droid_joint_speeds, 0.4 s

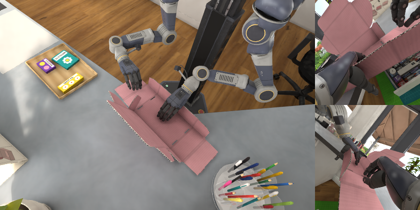R joints 32 -1 -12 92 79 -90 -90, 399 -85 797, 23 63 -74, 24 70 67, 4, tips 15 37 124, 21 56 126, 4 56 125, -13 57 121, -28 59 109. L joints -87 -31 32 116 149 62 -114, 375 92 750, 27 -2 -96, -96 7 -27, 96, tips 15 12 123, 21 -106 124, 4 -106 125, -12 -106 121, -28 -103 103. Torso joints 531. Base. Camera 808 282 1554, -45 -26 -86, -65 75 11

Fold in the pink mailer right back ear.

[-0.64, -0.32, 0.99, 0.29, 0.07, -0.21, -0.18, 0.96, 0.000, 0.000, 0.000, 0.000, 0.000, 0.000, 0.000, 0.000, 0.000, 0.000, 0.000, 0.000, 0.000, 0.000, 0.000, 0.00, 0.00, 0.00, 0.00, 0.00, 0.00, 0.00, 0.07, 0.000, 0.000, 0.000, 0.000, 0.000, 0.000, 0.000, 0.000, 0.000, 0.000, 0.000, 0.000, 0.000, 0.000, 0.000, 0.000, 0.000, 0.000, 0.000]
